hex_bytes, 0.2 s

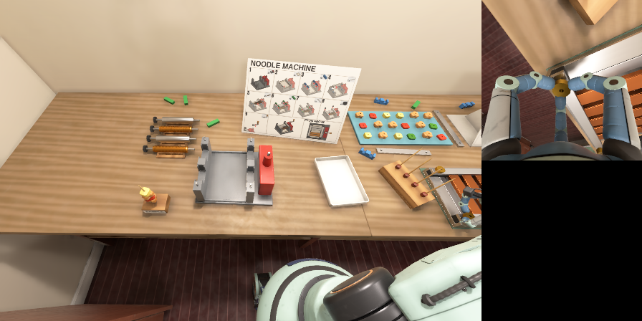R 740 652 196, 0 100 0, 83 0 55, 22, tips 0 -20 131, 16 10 131, -17 8 131. Base. Head 0 57. Camera 696, 0 84 54, 100 0 0

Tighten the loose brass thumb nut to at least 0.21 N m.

7FF8057FE7FC7FF34DCD18007BE80B84782F8137B5826813800800800800800
